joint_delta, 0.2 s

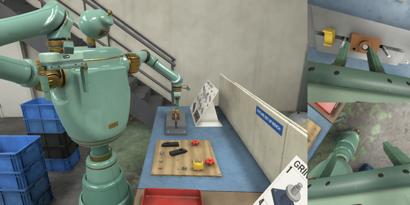R joints 141 65 -106 123 -105 128 -168, 328 -291 451, 0 0 -100, 0 -100 0, 110. L joints 82 123 -116 100 107 -62 26, 97 644 112, 0 1 -100, 56 -83 -1, 42. Torso joints 404. Base. Camera 925 -584 588, -63 72 -28, 76 64 -4

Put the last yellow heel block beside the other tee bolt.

R504499501498501504497500 L471471527584451501628500 T497 B500500500
